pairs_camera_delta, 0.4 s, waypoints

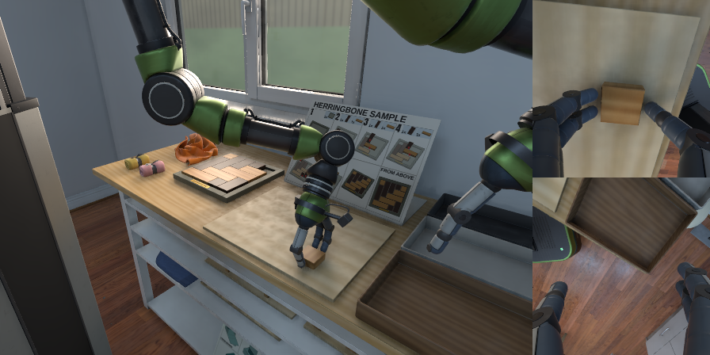R 298 88 419, 0 91 42, 100 2 -6, 126, tips 0 -75 146, 12 74 147, -12 74 147. L 101 169 727, 3 90 44, -65 35 -67, 55, tips 0 37 145, 12 -35 146, -12 -35 146. Base. Camera 1269, -1 -91 -42

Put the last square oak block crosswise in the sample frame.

L: position x=+0 y=+0 z=+0 grip=-26 thumb thumb_x=+0 thumb_y=-12 thumb_z=-1 index index_x=+0 index_y=+10 index_z=-1 middle middle_x=+0 middle_y=+10 middle_z=-1 | base forward=+0 left=+0 turn_left=+0.0
